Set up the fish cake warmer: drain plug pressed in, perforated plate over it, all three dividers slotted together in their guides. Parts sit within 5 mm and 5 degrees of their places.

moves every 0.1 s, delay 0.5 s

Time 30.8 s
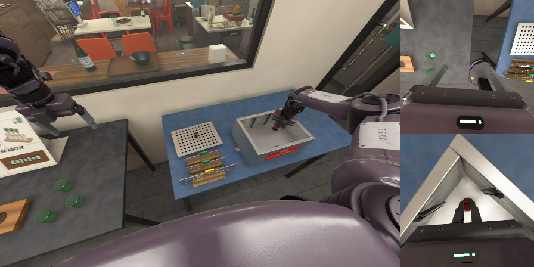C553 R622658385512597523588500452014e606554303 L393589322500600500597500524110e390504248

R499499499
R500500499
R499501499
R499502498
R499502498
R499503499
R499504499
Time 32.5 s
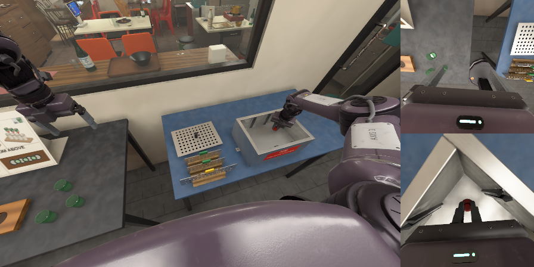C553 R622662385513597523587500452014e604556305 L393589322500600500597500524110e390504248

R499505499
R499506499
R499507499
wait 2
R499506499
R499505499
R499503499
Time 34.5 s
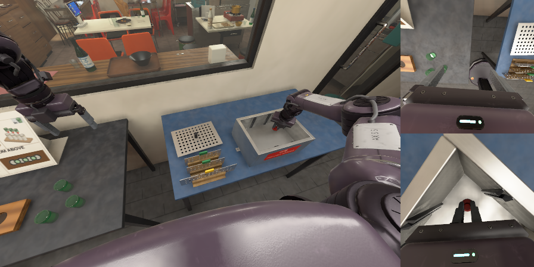C553 R622662384513597523587500452014e604556303 L393589322500600500597500524110e389504248

hold
R501500498
hold
hold
hold
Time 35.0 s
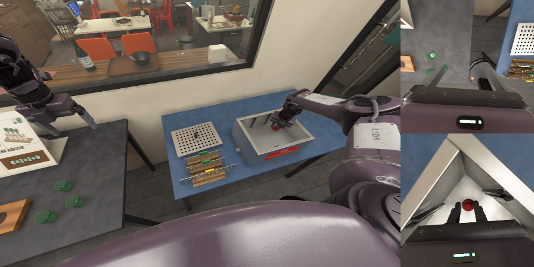C553 R621661385512597523588500452037e604556304 L393589322500600500597500524110e390504248

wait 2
R499490498
R499481497
R499471496
R498464496e508482494
R497457496e508480492
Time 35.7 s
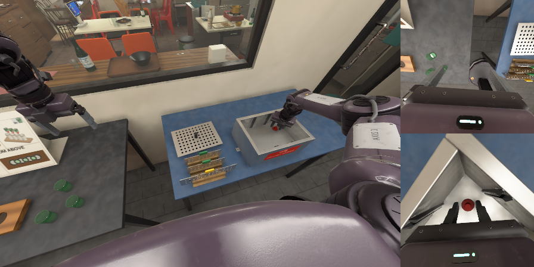C553 R622662385513597523587500452040e604556304 L393589322500600500597500524110e390504248

R496455495e508481491
R492458494
R485464493
R476474493498504501500
R468484494497509503500
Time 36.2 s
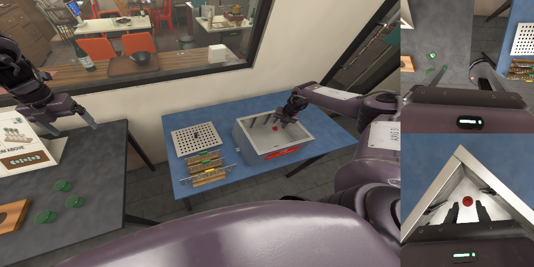C553 R621650384513596523587500452040e609550300 L393589322500600500597500524110e389504248

R459493495497510503500
R453499495497510503500
R452501495497511503500
R451500495498511503500
R450500495498510503500e479498520
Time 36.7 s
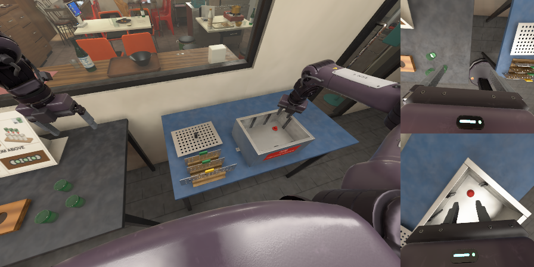C553 R613629381512597521585501448040e612541296 L393589322500600500597500524110e389504248

R450500495497510503500e476498521
R451501495497511503500e475499520
R452502495497511503500e474500519
R452501494498510503500e473496518
R452499494498510503500e473495516
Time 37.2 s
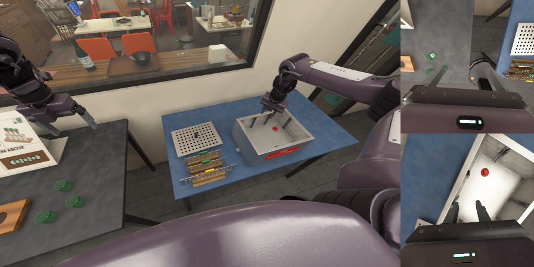C553 R587629379510598514573502431040e605541303 L393589322500600500597500524110e390504248

R452498494497510503500e469493516
R453499494497511503500e469497515
R453499495498511503500e469501514
R454502495498510504500
R454505495498510503500e465504512
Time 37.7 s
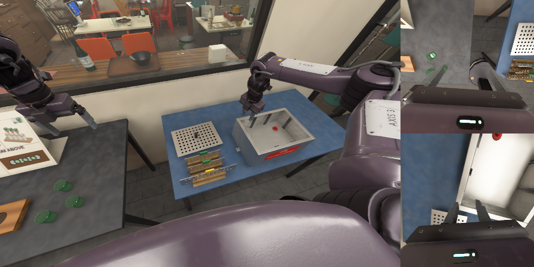C553 R563630377507599508559502419040e595539311 L393589322500600500597500524110e390504248

R454508496498509503500e462503511
R455512497499505502500e462506509
R458517496
R460521495
R461524495
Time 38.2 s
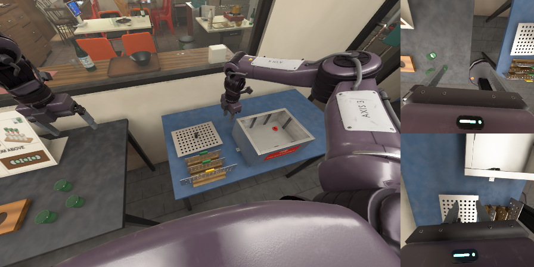C553 R537630375503600502541501409040e580539318 L393589322500600500597500524110e390504248

R462527495
R466528495
R475532496
R484536497
R493536497
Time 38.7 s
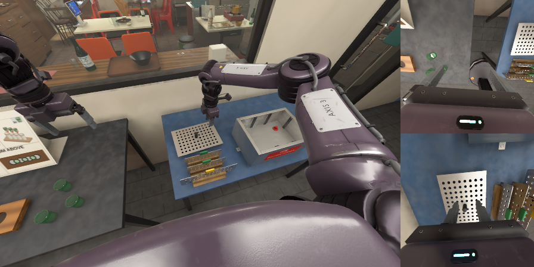C553 R512638373500600500533500406040e561542323 L393589322500600500597500524110e390504247

R499532498
R502524499
R503516498
R502507498
hold
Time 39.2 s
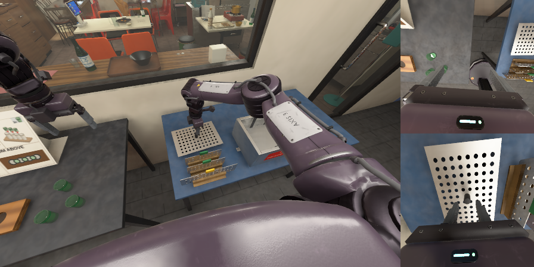C553 R495656371500600500533500406040e542555322 L394589322500600500597500524110e391504247

R502499498
hold
hold
hold
R502499498
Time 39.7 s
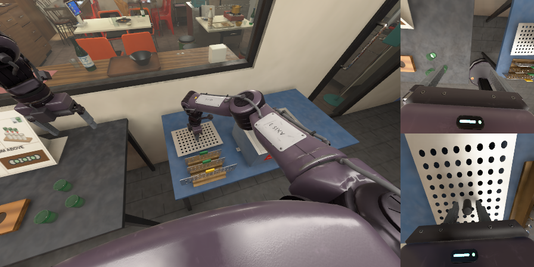C553 R495668371500600500533500406040e537563319 L394589322500600500597500524110e390504247

R504499497
hold
hold
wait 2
R502500498500500500460
hold
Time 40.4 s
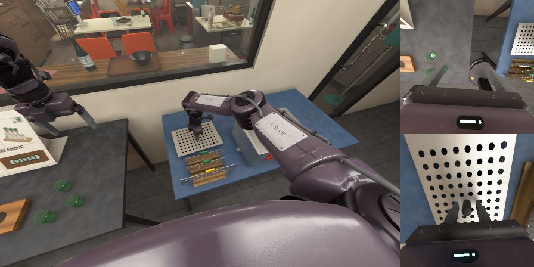C553 R495668371500600500533500406040e538563319 L394589322500600500597500524110e390504247

hold
hold
hold
hold
hold
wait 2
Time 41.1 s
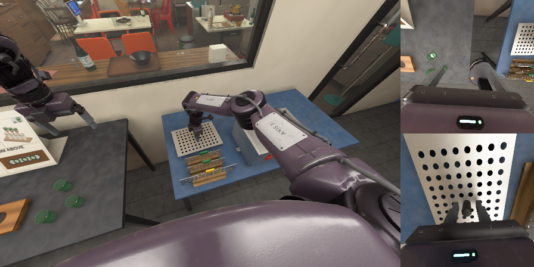C553 R495668371500600500533500406037e538563319 L394589322500600500597500524110e390504247

hold
R502492498
R502484498
R502474500
R502466499
R501462499
R501461500
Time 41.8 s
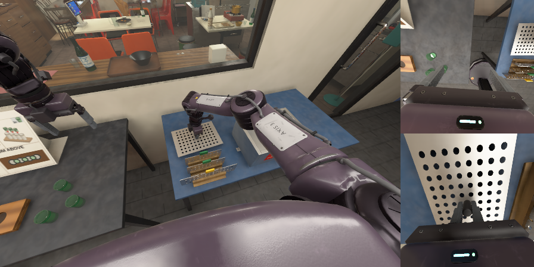C553 R496668371500600500533500406019e538563319 L394589322500600500597500524110e391504247

R501460499
R501459498
R501460498
R502461498e501477500
R506464498e503476499
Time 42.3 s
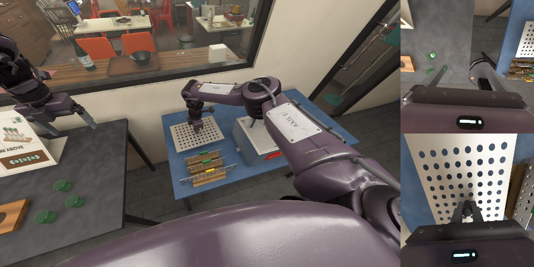C553 R495653371500600500533500406019e544555322 L394589322500600500597500524110e390504247

R511470498e505475498
R520480497e512480498
R530486498500501500500e521488499
R537493497e527495499
R539496497e530495497
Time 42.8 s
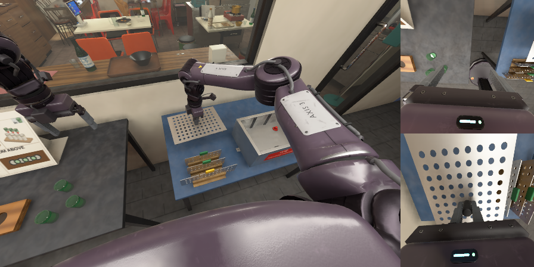C553 R496631371500600500533500406019e549541322 L394590322500600500597500524110e390504247

R540498496e529497496
R540498496500501500500e528499495
R538497497e526499494
R538498496e523499494
R538498496500501500500e524499492
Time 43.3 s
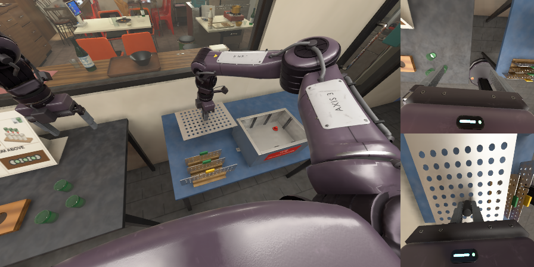C553 R510625370500600500533500405019e560534321 L394589322500600500597500524110e390504247

R538498496e524500491
R538498496e522501491
R538497496500501500500e521500490
R538497495e519500490
R538498495
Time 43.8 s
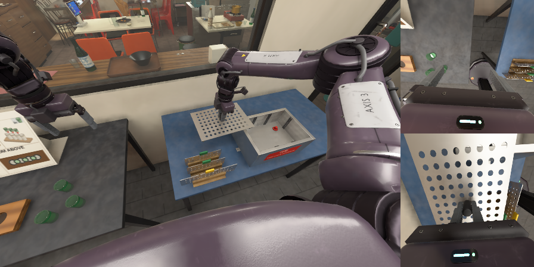C553 R533625369500600500531500405019e581532316 L393589322500600500597500524110e390504247

R537498496500501499500
R537497496
R538496496500501500500
R538497496
R538497496
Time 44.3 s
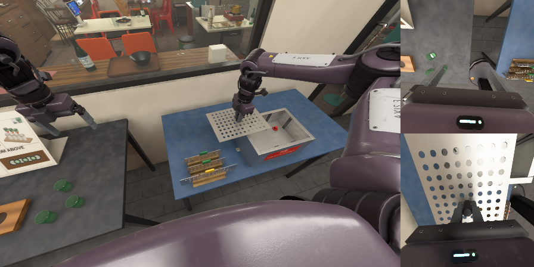C553 R554625367500600500531500405019e595532309 L393589322500600500597500524110e390504247

R537497496
R536497497
R536497497500501499500
R536497497500502500500
R535498496
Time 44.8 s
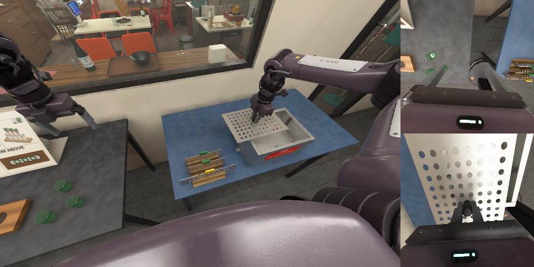C553 R573625366500600500530500405019e604533303 L393589322500600500597500524110e390504247

R531499496
R524499497
R513503498
R504506498
R499504499
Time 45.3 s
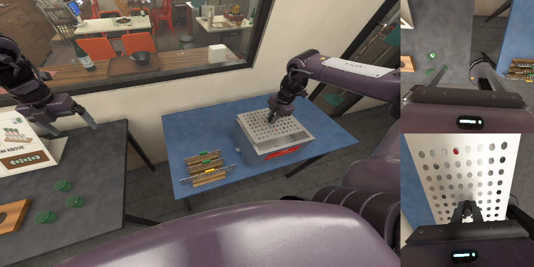C553 R596626365499600499528500404019e612536295 L393589322500600500597500524110e390504247

hold
hold
hold
hold
hold
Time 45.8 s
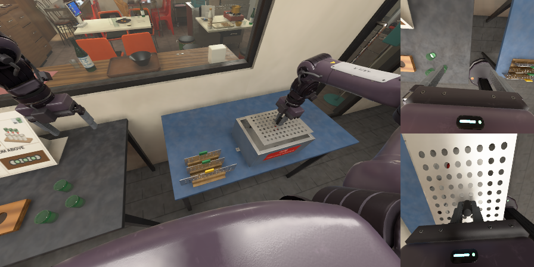C553 R603629364500600499528500404019e613538294 L393589322500600500597500524110e389504247

R498496498
R497496498
R497496499
hold
hold
R499497498
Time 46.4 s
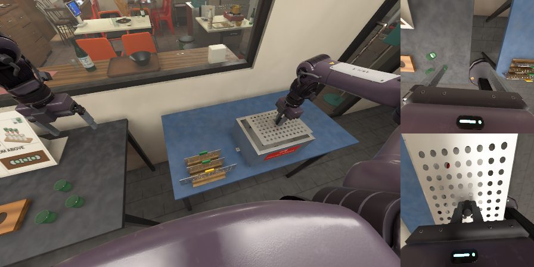C553 R603629365500600499528500404019e613538294 L393589322500600500597500524110e389504247

hold
R499499498
R499501499
R499503499
R499505499501500499500
R499508499
R499508498
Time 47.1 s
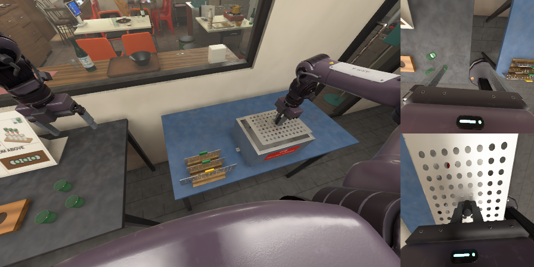C553 R602629365500600499528500404019e613538294 L393589322500600500597500524110e389504247

R500507498
R500505499
R499503499
R499501499
hold
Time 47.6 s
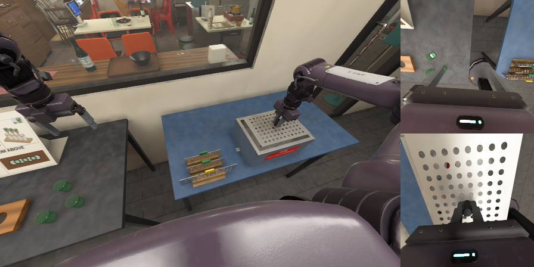C553 R602633365500600500528500404019e612539295 L393589322500600500597500524110e389504247

R499497498
hold
hold
R499499498
R499502498
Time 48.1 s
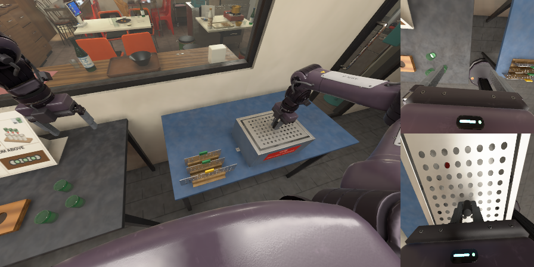C553 R602637365500600500528500404019e612540296 L393589322500600500597500524110e389504247

R499505499
R499507499e498508504
R499509498e496511505
R499510498
R499510499
R499511498
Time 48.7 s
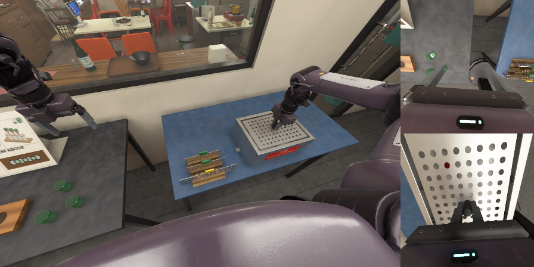C553 R602639365500600500528500404019e611541296 L393589322500600500597500524110e389504247

R499511498
R499510498
R499510499
R499510499
R498509499
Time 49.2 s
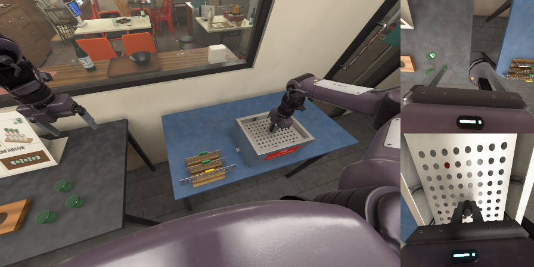C553 R602646365500600500528500404019e611545297 L393590322500600500597500524110e389505248

R499507498
R500504499
R499501499
R499499498
hold
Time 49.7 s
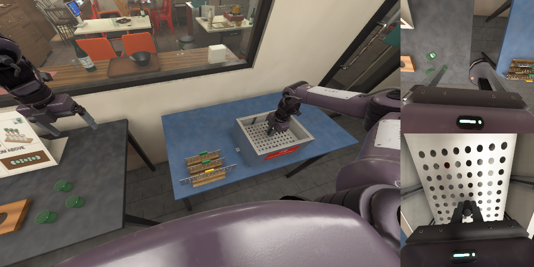C553 R602654365500600500528500404019e609548299 L393590322500600500597500524110e389505247

hold
R499501498500500500517
hold
hold
hold
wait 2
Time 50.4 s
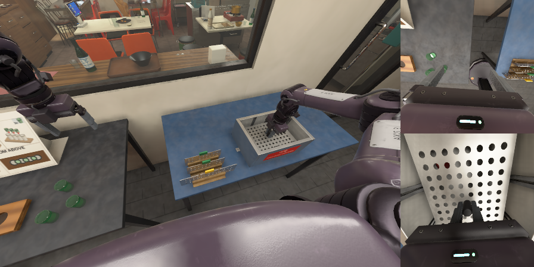C553 R602657365500600500528500404019e608549300 L393590322500600500597500524110e389505248

hold
hold
hold
hold
hold
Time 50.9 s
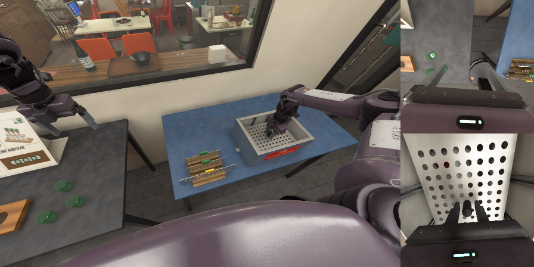C553 R602657365500600500528500404036e608550301 L393590322500600500597500524110e390505248

hold
R500499499
hold
R500499499
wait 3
R500495499e497497503 L500496498
R500488499e497489503 L500489498e502490503
R499481499e497482503 L499482498e502482504
R499476498e498478502 L499476498e502478504
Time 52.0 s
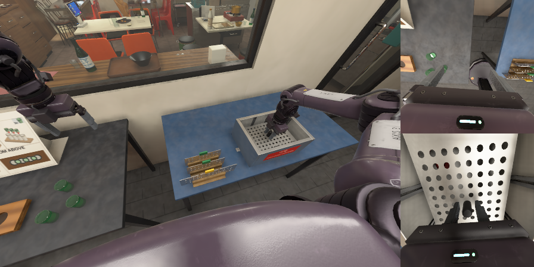C553 R602657365500600500528500404036e608550301 L393590322500600500597500524110e390505248

R499472498e499477501 L499472499e503477504
R500473499e498478502 L500474499e503478504
R500477499e497480503 L500478499e502480504
R499480499e497481503 L500481498e501481504
R499479499e497481503 L499480498e501480504
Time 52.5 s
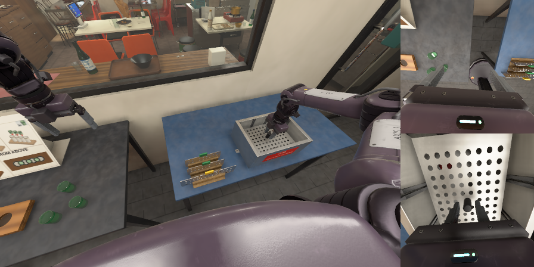C553 R602656365500600500528500404036e608549300 L393589322500600500597500524110e390504247

R500479498e497480503 L499480498e501480504
R500479498e497480503 L499479498e502480504
R499479499e497481503 L500480498e502481504
R499481499e497483503 L500482499e501482505
R499487499e495485505 L500488499e500484505
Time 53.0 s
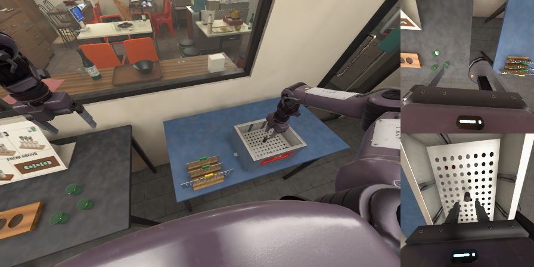C553 R602655366500600500528500404036e608549300 L393587322500600500597500524110e390505247

R500494498
L499499498
hold
R499498499
hold
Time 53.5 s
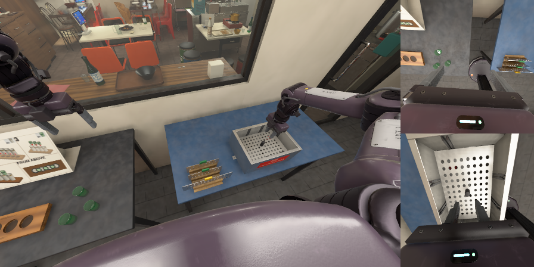C553 R602656366500600500528500404036e608550300 L393588322500600500597500524110e390505248

R498499498
R493499494
R486499490
R477499485
R470500480
R465501476
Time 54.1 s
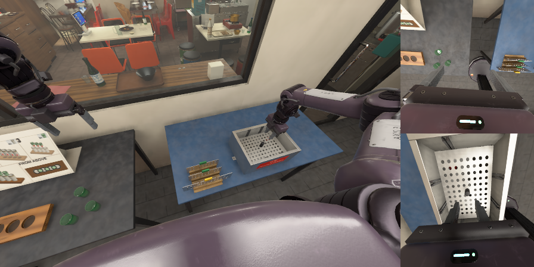C553 R602657365500600500528500404036e608549301 L393589322500600500597500524110e390504247

R462501474
R460501474e498498503
R460502475
R459502476 L499500499
R459502475
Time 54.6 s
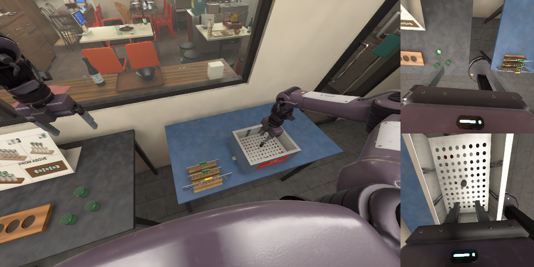C553 R592657360500600500528500404036e611549298 L393589322500600500597500524110e390504247

R460502475
R461503475
R461503475
R461503475e481504517
R462503474e479502518
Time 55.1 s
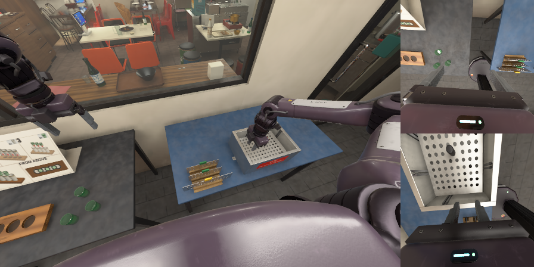C553 R568659345501600500528500404036e610549299 L393589322500600500597500524110e390504248

R462502473
R461502472
R461502472
R461503473
R462504474
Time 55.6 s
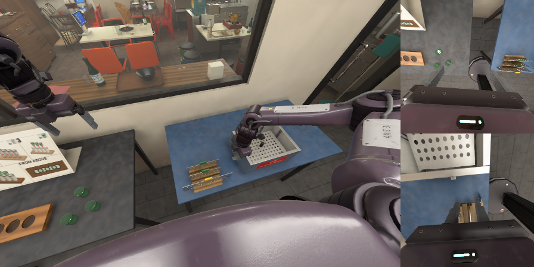C553 R546661332501600500528500404036e602551306 L393589322500600500597500524110e390504248

R464506477e465510515
R468509480e466511512
R479516486e475513507
R490522492
R498522497
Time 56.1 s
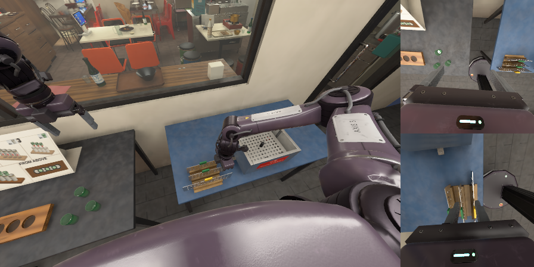C553 R527663318501600500528500404036e591556314 L393589322500600500597500524110e390504248

R501517499
R502509499
hold
hold
hold
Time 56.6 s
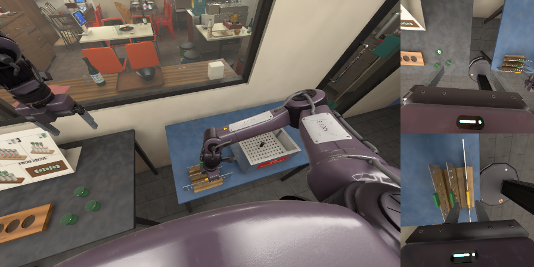C553 R513670310501600500528500404036e576563319 L393589322500600500597500524110e391504248

hold
R501500500
R502500500
hold
hold
hold
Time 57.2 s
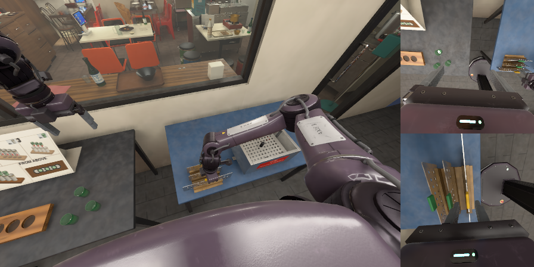C553 R513675309500600500528500404036e575566318 L393589322500600500597500524110e390504248

R501503499
R500507498
R501511498
R501514499
R501514498
R502513498
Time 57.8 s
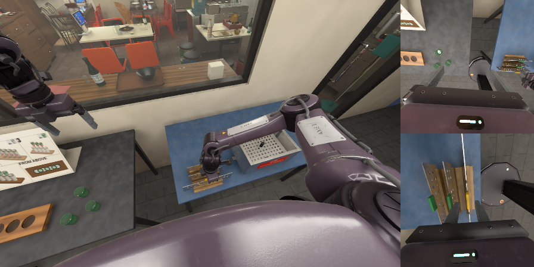C553 R513675310500600500528500404036e575566318 L393589322500600500597500524110e390504248

R501510499
R501507499
R501503499
hold
hold
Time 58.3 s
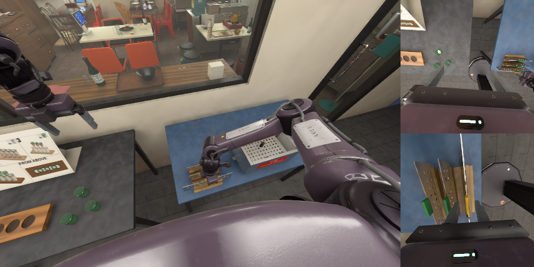C553 R513681309501600500528500404036e573569318 L393589322500600500597500524110e390504248

R501500500500500500464
hold
hold
hold
hold
hold
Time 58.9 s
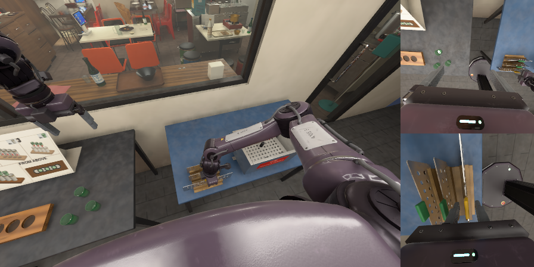C553 R513685309500600500528500404036e573571317 L393589322500600500597500524110e390504248

hold
hold
hold
hold
R501492499
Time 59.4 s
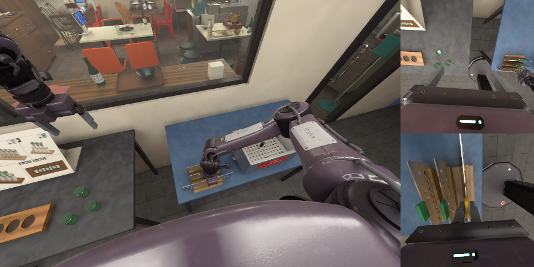C553 R513685309501600500528500404008e573571317 L393589322500600500597500524110e390504248

R501484498
R500477498e503485504
R500470498
R500464499
R499461500
R500461500
R501462499
